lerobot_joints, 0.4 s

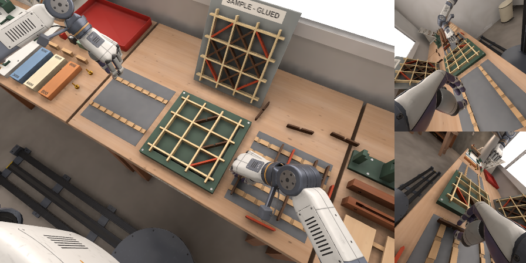R joints 72 59 -85 105 110 -52 -50, 481 -172 23, 0 8 -100, 11 99 8, 4, tips 15 33 124, 16 61 125, 6 43 74, -10 40 65, -21 39 60. L joints 90 62 -87 76 125 -83 -76, 550 349 138, 0 0 -100, -2 100 0, 17, tips 15 -31 124, 24 -62 125, 6 -62 125, -10 -40 66, -21 -39 59. Torso joints 655. Camera 262 -196 740, 36 27 -89, 52 -85 -5
{"right_j1.pos": 72.3, "right_j2.pos": 59.5, "right_j3.pos": -85.3, "right_j4.pos": 105.3, "right_j5.pos": 109.7, "right_j6.pos": -51.8, "right_j7.pos": -50.3, "right_grip.pos": 4, "right_thumb_x.pos": 14.6, "right_thumb_y.pos": 32.8, "right_thumb_z.pos": 124.1, "right_index_x.pos": 15.5, "right_index_y.pos": 61.0, "right_index_z.pos": 125.3, "right_middle_x.pos": 6.2, "right_middle_y.pos": 43.3, "right_middle_z.pos": 74.1, "right_ring_x.pos": -9.8, "right_ring_y.pos": 39.7, "right_ring_z.pos": 65.5, "right_little_x.pos": -21.5, "right_little_y.pos": 39.3, "right_little_z.pos": 59.6, "left_j1.pos": 90.4, "left_j2.pos": 61.6, "left_j3.pos": -87.1, "left_j4.pos": 76.1, "left_j5.pos": 125.4, "left_j6.pos": -83.4, "left_j7.pos": -75.7, "left_grip.pos": 17, "left_thumb_x.pos": 14.9, "left_thumb_y.pos": -30.8, "left_thumb_z.pos": 124.3, "left_index_x.pos": 23.8, "left_index_y.pos": -62.2, "left_index_z.pos": 125.2, "left_middle_x.pos": 6.5, "left_middle_y.pos": -62.4, "left_middle_z.pos": 124.7, "left_ring_x.pos": -10.0, "left_ring_y.pos": -39.9, "left_ring_z.pos": 66.4, "left_little_x.pos": -21.5, "left_little_y.pos": -39.2, "left_little_z.pos": 59.4, "t1.pos": 654.7}

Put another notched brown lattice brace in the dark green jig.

{"right_j1.pos": 72.3, "right_j2.pos": 59.5, "right_j3.pos": -85.3, "right_j4.pos": 105.4, "right_j5.pos": 109.7, "right_j6.pos": -51.8, "right_j7.pos": -50.3, "right_grip.pos": 0, "right_thumb_x.pos": 14.6, "right_thumb_y.pos": 36.8, "right_thumb_z.pos": 124.1, "right_index_x.pos": 15.5, "right_index_y.pos": 55.4, "right_index_z.pos": 125.3, "right_middle_x.pos": 6.1, "right_middle_y.pos": 43.3, "right_middle_z.pos": 74.2, "right_ring_x.pos": -9.8, "right_ring_y.pos": 39.7, "right_ring_z.pos": 65.3, "right_little_x.pos": -21.3, "right_little_y.pos": 39.4, "right_little_z.pos": 59.6, "left_j1.pos": 90.4, "left_j2.pos": 61.6, "left_j3.pos": -87.1, "left_j4.pos": 76.1, "left_j5.pos": 125.4, "left_j6.pos": -83.4, "left_j7.pos": -75.7, "left_grip.pos": 17, "left_thumb_x.pos": 14.8, "left_thumb_y.pos": -30.9, "left_thumb_z.pos": 124.3, "left_index_x.pos": 23.9, "left_index_y.pos": -62.6, "left_index_z.pos": 125.4, "left_middle_x.pos": 6.5, "left_middle_y.pos": -62.3, "left_middle_z.pos": 124.8, "left_ring_x.pos": -10.0, "left_ring_y.pos": -39.9, "left_ring_z.pos": 66.4, "left_little_x.pos": -21.1, "left_little_y.pos": -39.1, "left_little_z.pos": 59.0, "t1.pos": 654.7}
